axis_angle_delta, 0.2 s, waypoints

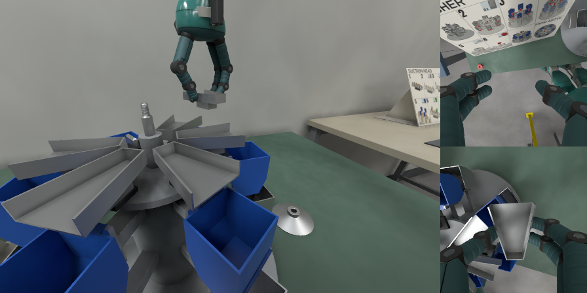R 515 -100 276, -1 -1 -100, 44 -90 0, 37, tips 0 -28 145, 12 29 146, -12 25 146. L 303 412 390, 0 0 -100, -18 -98 0, 59, tips 0 39 145, 12 -38 147, -12 -38 146. Base. Head -18 26. Camera 195 -28 314, 86 -28 -44, -31 -95 0

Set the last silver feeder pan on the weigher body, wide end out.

right position: -2.3 8.5 2.5; rotation: 0.00 0.00 1.00 2.0; gripper: 2.3; thumb: 0.0 1.7 -0.6; index: 0.0 -1.5 -0.4; middle: 0.0 -1.3 -0.4
left position: 0.0 0.0 0.0; rotation: -0.06 -0.47 -0.88 0.9; gripper: 5.9; thumb: 0.0 0.0 0.0; index: 0.0 0.0 0.0; middle: 0.0 0.0 0.0
base: 0.0 0.0 0.0
head: 0.3 0.0
